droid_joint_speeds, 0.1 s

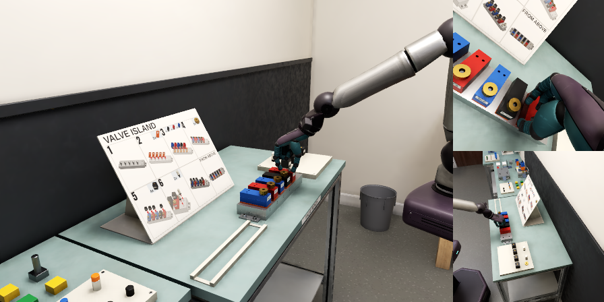R joints -79 20 -41 106 4 23 16, 439 334 89, 0 0 -100, 91 40 0, 16, tips 15 25 125, 15 69 125, 7 43 74, -10 40 66, -21 39 59. Torso joints 549. Base. Camera -296 1109 472, 77 -56 -29, -60 -80 -3

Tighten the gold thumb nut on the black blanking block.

[0.82, -0.09, 0.90, -0.05, 0.48, -0.08, -1.18, 0.82, 0.000, 0.000, 0.000, 0.000, 0.000, 0.000, 0.000, 0.000, 0.000, 0.000, 0.000, 0.000, 0.000, 0.000, 0.000, 0.000, 0.000, 0.000, 0.00]
